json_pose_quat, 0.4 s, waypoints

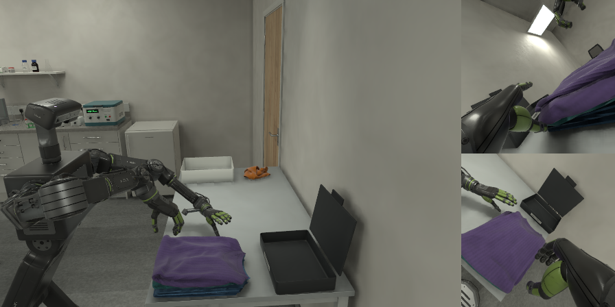R 430 -98 274, -14 -1 -99, 97 22 -14, 48, tips 15 15 125, 21 78 126, 4 78 125, -12 79 122, -27 81 109. L 604 190 76, 37 -65 -67, -33 58 -74, 96, tips 13 -26 127, 25 -135 106, 4 -142 112, -16 -136 106, -35 -119 90. Base. Camera 651 -1081 852, 1 95 -30, 100 -2 -2
{"right": {"position": [0.430, -0.098, 0.274], "rotation": [0.051, -0.624, -0.779, 0.047], "gripper": 0.048, "thumb": [0.015, 0.015, 0.125], "index": [0.021, 0.078, 0.126], "middle": [0.004, 0.078, 0.125], "ring": [-0.012, 0.079, 0.122], "little": [-0.027, 0.081, 0.109]}, "left": {"position": [0.604, 0.190, 0.076], "rotation": [0.105, -0.233, 0.883, -0.394], "gripper": 0.096, "thumb": [0.013, -0.026, 0.127], "index": [0.025, -0.135, 0.106], "middle": [0.004, -0.142, 0.112], "ring": [-0.016, -0.136, 0.106], "little": [-0.035, -0.119, 0.090]}, "base": [0.000, 0.000, 0.000]}

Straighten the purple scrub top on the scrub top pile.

{"right": {"position": [0.429, -0.098, 0.274], "thumb": [0.014, 0.015, 0.125], "middle": [0.004, 0.079, 0.125], "little": [-0.028, 0.080, 0.109]}, "left": {"position": [0.607, 0.180, 0.080], "index": [0.025, -0.137, 0.104], "middle": [0.004, -0.142, 0.111], "little": [-0.035, -0.119, 0.091]}}
